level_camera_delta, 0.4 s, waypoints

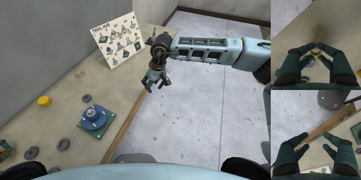R 91 439 331, 0 100 0, -90 0 -44, 38, tips 19 -27 131, 19 27 131, -19 28 131, -19 -27 132. L -595 568 42, 0 100 0, -47 0 89, 2, tips 19 10 130, 19 -9 131, -19 -12 130, -19 12 131. Base. Camera 621, 0 82 57, 100 0 0

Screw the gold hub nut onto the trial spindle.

R500500500500500500501t500500500i500501500m500501500r500500500 L638445564500444499498t500493498i500515493m500509496r500485493 B500500500
